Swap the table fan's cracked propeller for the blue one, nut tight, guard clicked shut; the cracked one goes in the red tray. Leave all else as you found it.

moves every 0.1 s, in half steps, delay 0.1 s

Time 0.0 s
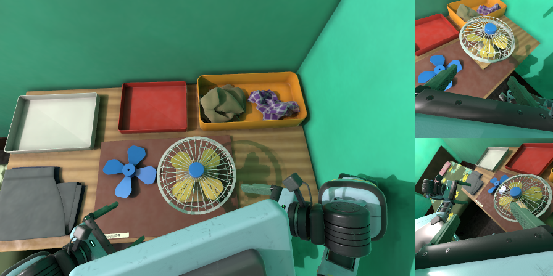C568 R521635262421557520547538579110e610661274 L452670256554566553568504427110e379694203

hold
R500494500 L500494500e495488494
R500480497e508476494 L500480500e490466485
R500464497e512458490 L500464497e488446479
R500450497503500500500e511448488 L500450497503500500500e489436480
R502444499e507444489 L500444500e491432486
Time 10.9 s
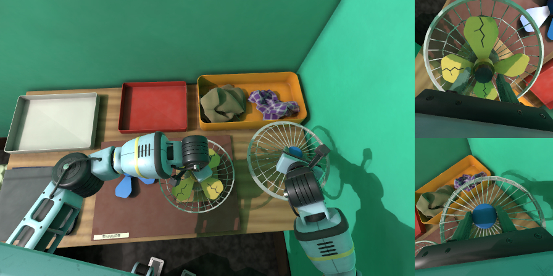C568 R579674307527572564592500460050e586656202 L498696297500600500444500583056e423652282

hold
L500500500
L500500500500500500469
hold
hold
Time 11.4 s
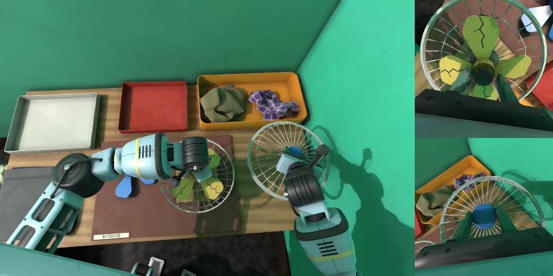C568 R579674307527572564592500460050e586656202 L498697297500600500444500583054e423652282

hold
hold
hold
L500500500500486500500
L500500500500470500500
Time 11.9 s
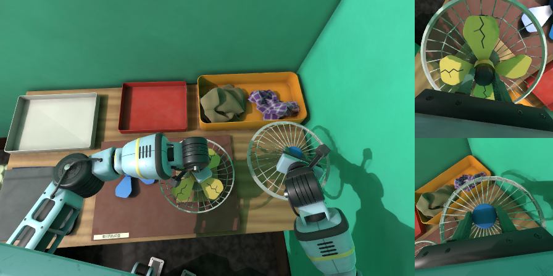C568 R579674307527572564592500460050e586656202 L498697297500600500443500582037e423652282

L500500500500454500500
L498500501500442500500
L498500501500446500500
L498500501501458502500
L500500503501464502500e502510496
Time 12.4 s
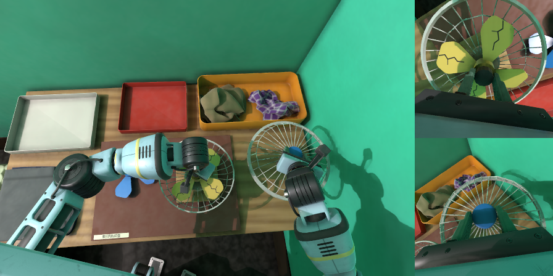C568 R579674307527572564592500460050e586656202 L498697297500600500414500551037e423653282

L500500503500464500500
L498500501501464502500
L498500501501458502500
L498500501500434500500
L500498503501408502500
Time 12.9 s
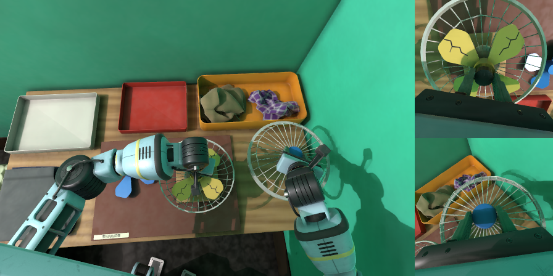C568 R579674307527572564592500460050e586656202 L498697297500600500400501506037e423655282

L500498503501394502500
L500498503501392502500
L498498501501392502500
L498498501501392502500
L498498501500392503500e508516494
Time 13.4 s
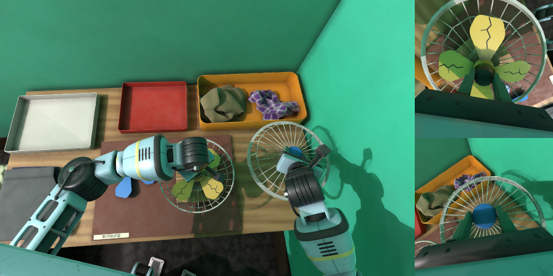C568 R579674307527572564592500460050e586656202 L498697297501600500442500418037e424658281

L498498501498392501500
L498498501500390500500
L498498501500390500500
L498498501498392501500
L500498500498392501500e511518491
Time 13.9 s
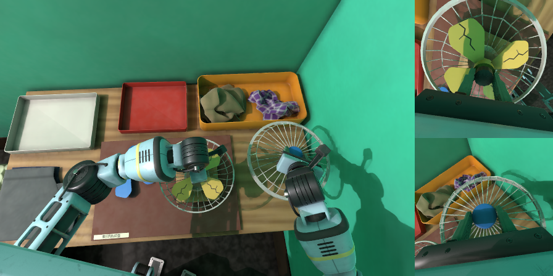C568 R579673307527572564592501460050e586656202 L498697297500600500531500405037e425661280

L500498500500392500500
L500496500500392500500
L500496500500392500500
L500496500500392500500
L501496502500390500500e513520487
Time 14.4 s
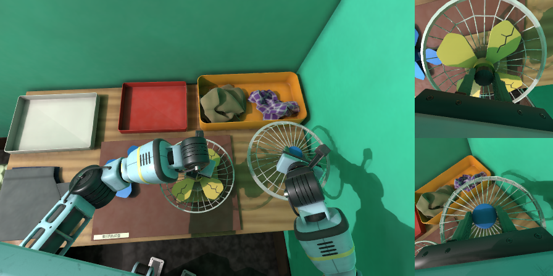C568 R579674307527572564592500460050e586656202 L498698297500600500599500487037e427667277

L501496502500390500500
L501496502500392500500
L501496502500392500500
L501496502500392500500e508504494
L501496502500400500500e502496499
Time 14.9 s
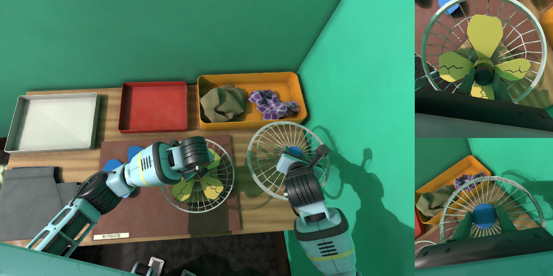C568 R579673307527572564592500460050e586656202 L498698297500600500562500579037e430672274

L501496502500438500500
L501496502500478500500
hold
hold
L500500500500500500500
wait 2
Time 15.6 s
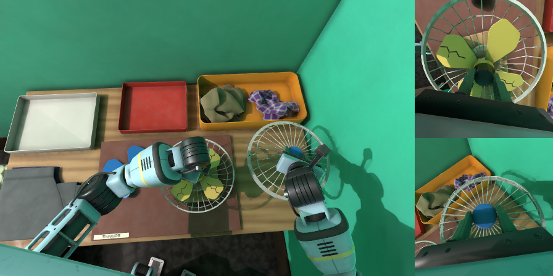C568 R579673307527572564592500460050e586656202 L498698297500600500537500593037e430672274

hold
L501498502500500500514
L501496502500508500509e495484509
L502498499500550500500e477452529
L499500498500594500500e466424541
L497500500500614500500e471424534
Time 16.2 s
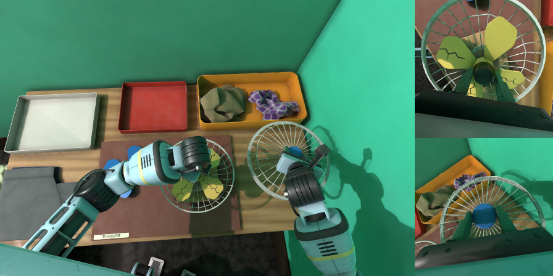C568 R579674307527572564592500460050e586656202 L498697297500600501560500580046e426662279

L497500500497616500500
L499500498497616500500
L500500500499616498500
L500500500500616500500
L500500500500616500500
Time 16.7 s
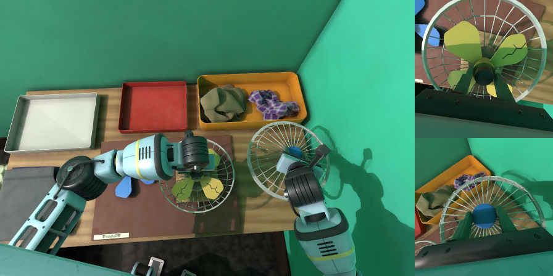C568 R579674307527572564592500460050e586656202 L498697297500600500599500483046e423655282

L500500500499618498500
L500500500499618498500
L500500500500616500500
L500498500500616500500
L500500500499616498500
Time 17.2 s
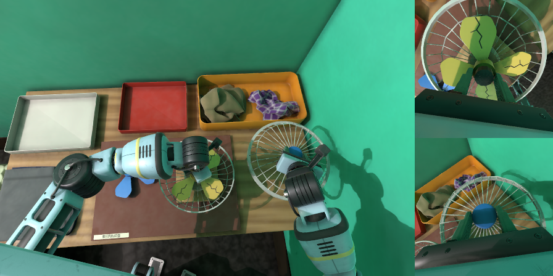C568 R579674307527572564592500460050e586656202 L498697297499600500529500404046e423651282

L499500498499616498500
L499500498500616500500
L500500500500616500500
L500500500499616498500
L500500500499616498500
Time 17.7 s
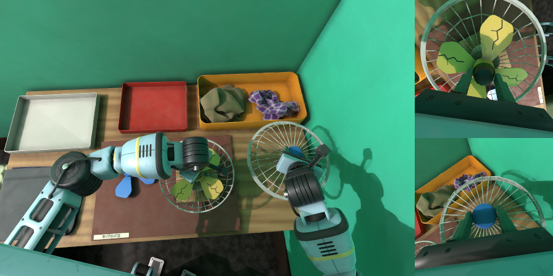C568 R579674307527572564592500460050e586656202 L498697297500600500428500431046e422649283

L498500501500616500500
L500500500500616500500
L500498500500616500500
L500498500500616500500
L500500500499616498500
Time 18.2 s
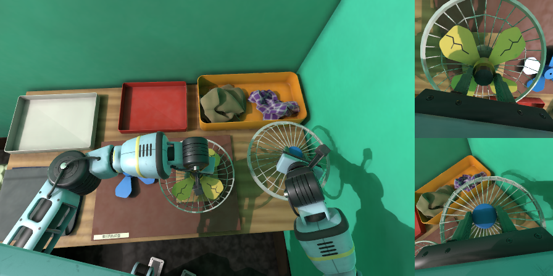C568 R579674307527572564592500460050e586656202 L498697297500600500406500534046e422647283

L500500500498608501484
L500500500500568500500
L500500500500518500500
L498500501500456500500
L498500501500406500500
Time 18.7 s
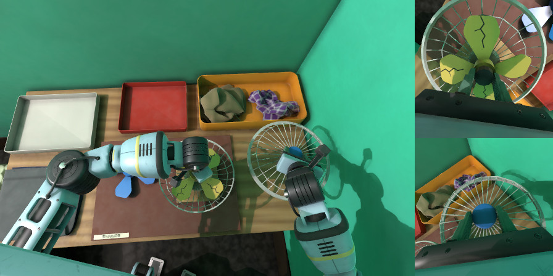C568 R579674307527572564592500460050e586656202 L498697297500600500439500579037e422647283

L500500500500386500500
L500500500501384502504
L500500500501384502500
L500500500500384500500
L500500500501384502500
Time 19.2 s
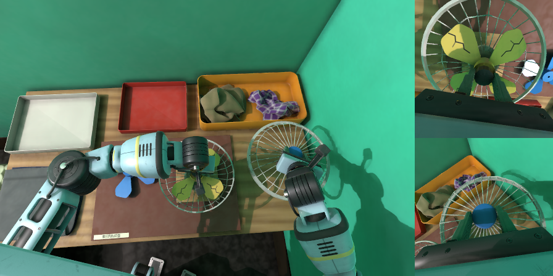C568 R579673307527572564592500460050e586656202 L498697297500600500401500485037e422648283

L500500500501384502500e503512497
L500500500500382500500
L500500500500382500500
L500500500500384500500
L500500500500384500500
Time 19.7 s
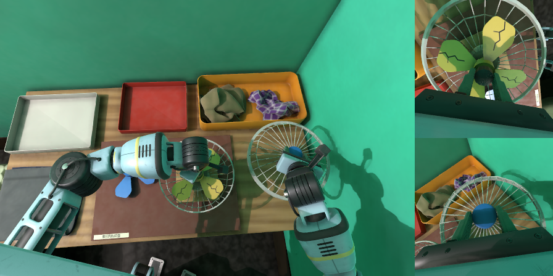C568 R579673307527572564592500460050e586656202 L498697297500600500459500409037e422650283

L500500500500384500500
L500500500500384500500
L500500500500384500500
L500500500500382500500
L500500500500382500500
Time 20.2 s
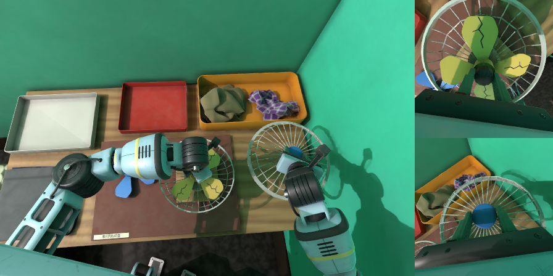C568 R579674307527572564592500460050e586656202 L498697297500600500563500422037e423652282

L500498500500384500500
L500498500500384500500
L500498500500384500500
L500498500500384500500
L500498500500382500500
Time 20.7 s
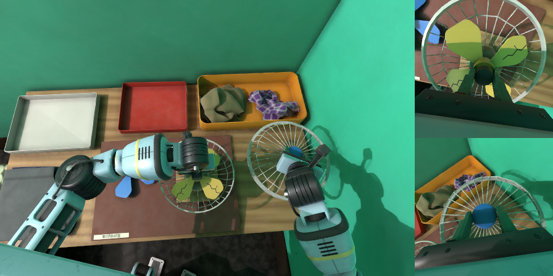C568 R579674307527572564592500460050e586656202 L498697297500600500595499532037e423656282

L500498500500382500500e508518494
L500498500500392500500
L498498501500434500500
L498498501500476500500
hold
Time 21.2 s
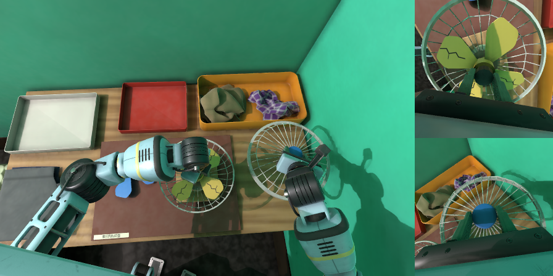C568 R579674307527572564592500460050e586656202 L498697297500600500539500592037e424659280

hold
L500498500500500500514
L500498500500508500509
L500498500500548500500
L500502500498592501500
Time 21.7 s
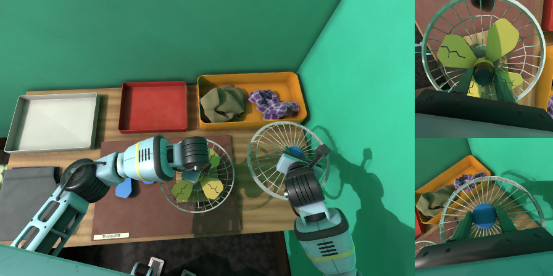C568 R579673307527572564592500460050e586656202 L498697297500600500544500590046e424658281

L500502500500612500500
L500500500500616500500
L499498498500618500500
L499500498499618498500
L500502500499616498500
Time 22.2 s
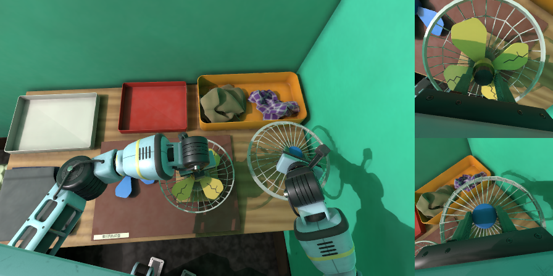C568 R579674307527572564592500460050e586656202 L498697297500600500600500505046e423654282

L500500500500616500500
L500500500500616500500
L500500500500616500500
L500498500500616500500
L500498500499616498500
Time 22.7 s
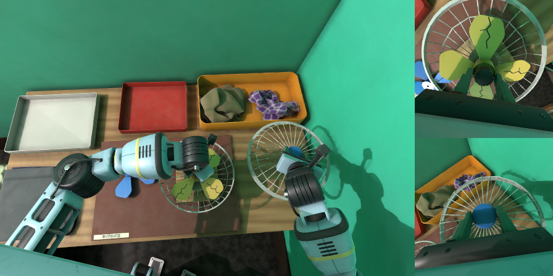C568 R579674307527572564592500460050e586656202 L498697297500600500550500413046e423651282

L499500498499616498500
L499502498500616500500
L500500500500616500500
L500498500499616498500
L500500500499616498500
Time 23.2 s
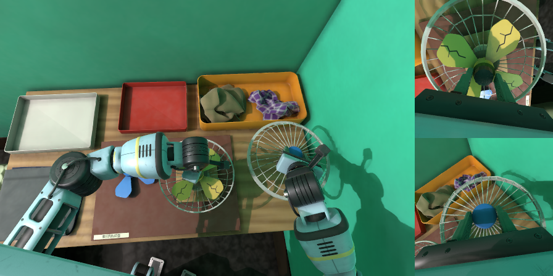C568 R579674307527572564592500460050e586656202 L498697297500600500445500417046e422649283

L500500500500616500500
L500500500500616500500
L500500500500618500500
L498500501500616500500
L500498500500616500500
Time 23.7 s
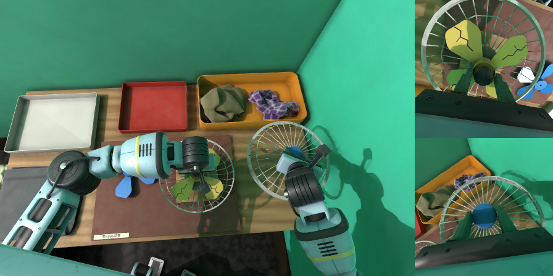C568 R579674307527572564592500460050e586656202 L498697297500600500401500512046e422647283

L500500500500616500500
L500500500500608500484
L500500500498568501500
L500500500498518501500
L500500500500456500500
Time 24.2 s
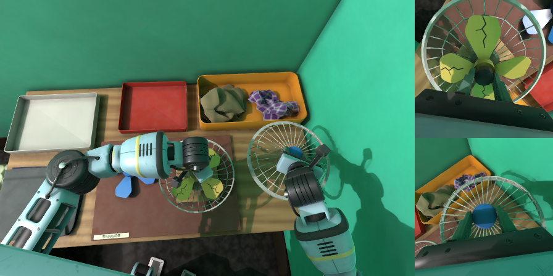C568 R579674307527572564592500460050e586656202 L498697297500600500443500582037e422646283

L500500500500406500500
L500500500500386500500e500512500
L500500500500384500504
L500500500500384500500
L500500500501384502500
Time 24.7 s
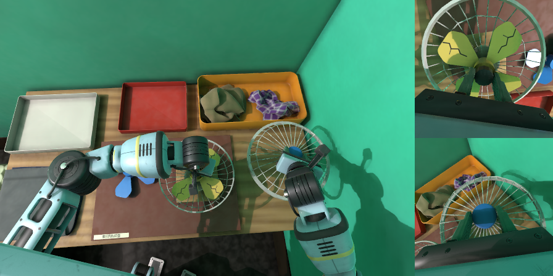C568 R579674307527572564592500460050e586656202 L498697297500600500402500518037e422648283

L500500500501382502500
L500500500501382502500
L500500500501384502500
L500500500501384502500
L500500500500384500500
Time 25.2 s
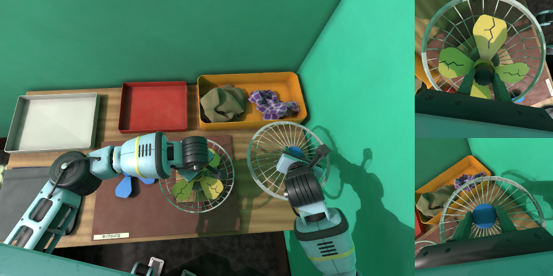C568 R579673307527572564592500460050e586656202 L498697297500600500440500420037e422649283

L500498500500384500500
L500498500500384500500
L500498500500382500500
L500498500500382500500
L500498500500384500500
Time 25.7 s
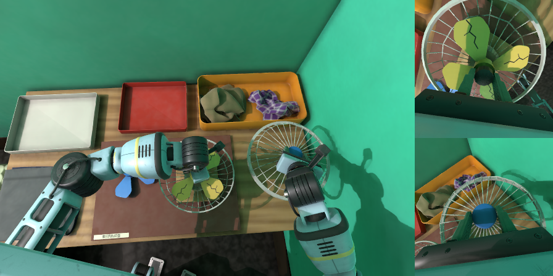C568 R579674307527572564592500460050e586656202 L498697297500600500554500416037e422652283

L500498500500384500500e505516496
L500498500501384502500
L500498500501384502500
L500498500500384500500
L500498500500382500500
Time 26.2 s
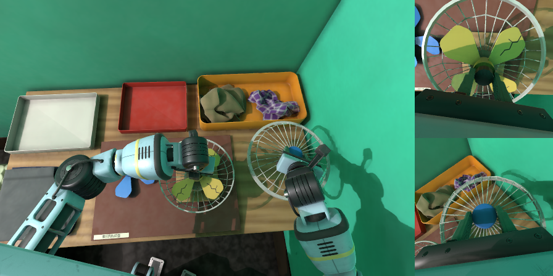C568 R579673307527572564592500460050e586656202 L498697297500600500600500499037e423655282

L500498500500382500500
L500498500500384500500
L500498500498392501500
L500498500498432501500
hold
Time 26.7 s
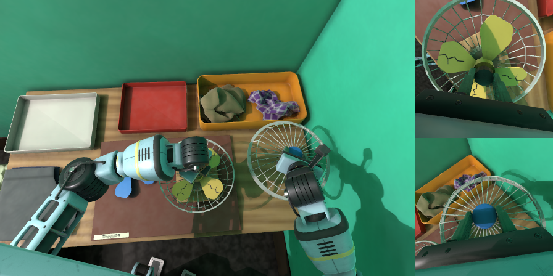C568 R579674307527572564592500460050e586656202 L498697297500600500547500588037e424658281

hold
L500498500500500500500
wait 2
L500498500500500500514
L500498500500506500509
L500498500500548500500
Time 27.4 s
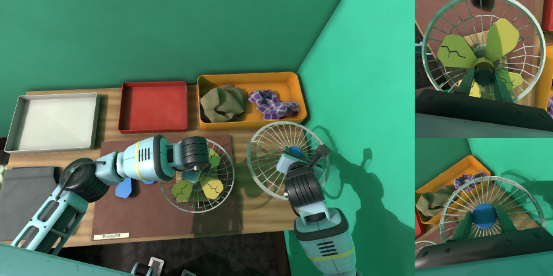C568 R579673307527572564592500460050e586656202 L498696297501600500540499592046e424658281

L500502500498592501500
L498502501500612500500
L499500498500616500500
L499500498500616500500
L500500500500616500500
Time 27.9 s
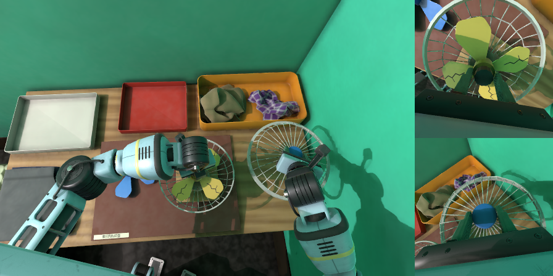C568 R579674307527572564592500460050e586656202 L498697297500600500599500516046e423655282

L500500500500616500500
L500498500499618498500
L500500500499618498500
L500500500500616500500
L500500500500616500500
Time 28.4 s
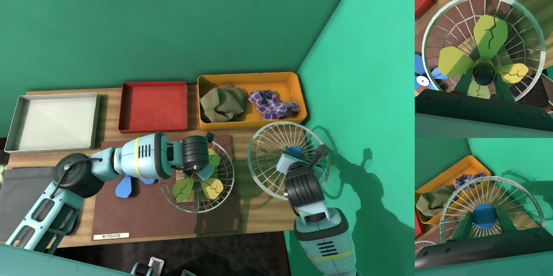C568 R579674307527572564592500460050e586656202 L498697297500600500559500419046e423651282

L500500500499616498500
L499500498499616498500
L499500498500616500500
L500498500500616500500
L500498500500616500500
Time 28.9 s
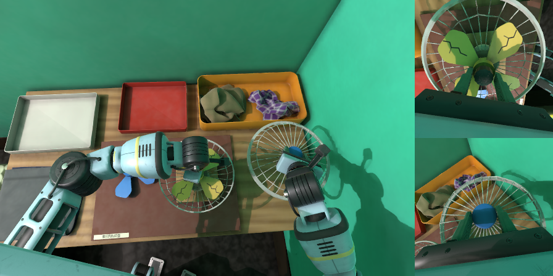C568 R579674307527572564592500460050e586656202 L498696297500600500454500411046e423649283

L500500500499616498500
L498500501499616498500
L498500501500616500500
L500500500500616500500
L502500499500616500500
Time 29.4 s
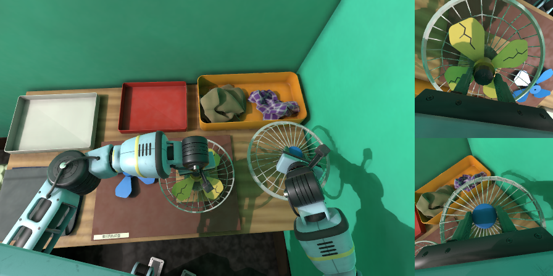C568 R579674307527572564592500460050e586656202 L498696297500600500401500490046e422647283

L500500500500616500500
L500500500500616500500
L500500500500608500484
L500500500498568501500
L500500500498518501500
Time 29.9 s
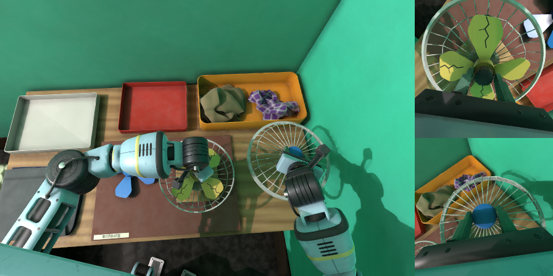C568 R579674307527572564592500460050e586656202 L498697297500600500440500580039e422646283

L500500500500456500500
L500498500500406500500
L500498500500386500500
L500498500500384500504
L500498500500384500500e499512498
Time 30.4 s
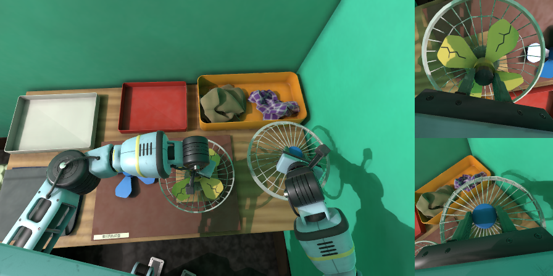C568 R579674307527572564592500460050e586656202 L498697297500600499402500518037e422647283

L500498500501384502500
L500498500501384502500
L500498500501384502500
L500498500501384502500
L500498500501382502500
